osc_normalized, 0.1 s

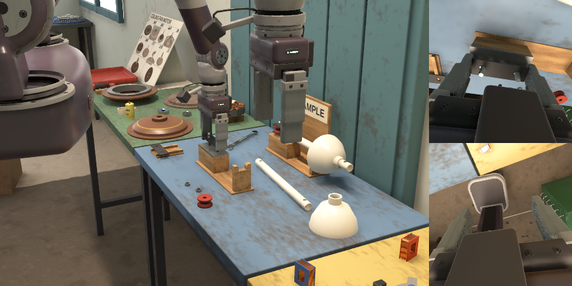R 397 -191 1134, 0 0 -100, 0 -100 0, 94. L 462 392 897, 0 0 -100, 15 -99 0, 83. Camera 125 -855 1368, 25 90 -35, 96 -27 -2

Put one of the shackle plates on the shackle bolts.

[0.000, 0.000, 0.000, 0.000, 0.000, 0.000, -1.00, 0.001, -0.001, -0.015, 0.000, 0.000, 0.000, -0.55]
